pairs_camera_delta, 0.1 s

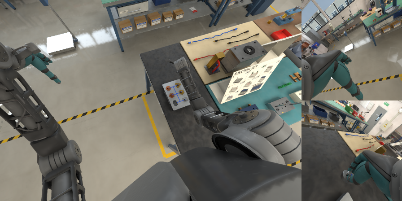R 252 -256 862, 0 31 95, 66 -72 23, 9, tips 16 34 124, 23 58 126, 6 57 126, -10 42 56. L -408 -123 417, 0 31 95, 59 77 -25, 96, tips 15 12 123, 21 -106 124, 4 -106 125, -13 -107 122. Base. Camera 835, 0 -31 -95

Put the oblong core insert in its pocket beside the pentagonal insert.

R: position x=-3 y=+14 z=-6 rotation rx=-0.3 ry=-2.5 rz=-7.7 grip=-9 thumb thumb_x=+1 thumb_y=+10 thumb_z=-3 index index_x=-1 index_y=-4 index_z=-1 middle middle_x=+0 middle_y=-5 middle_z=-2 ring ring_x=+0 ring_y=+0 ring_z=+0
